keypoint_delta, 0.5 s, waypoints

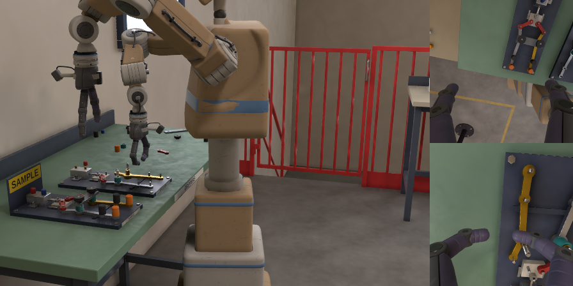R -252 559 1721, 1 100 1, -25 1 -97, 30, tips 0 -24 130, 0 23 131. L -315 321 1309, 0 100 0, 3 0 100, 126, tips 0 75 146, 0 -74 147. Base. Camera 1472, 0 27 96, 100 0 0

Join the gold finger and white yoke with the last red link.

R531513694513501490485499502t500500500i500500500 L500500501 B500500500
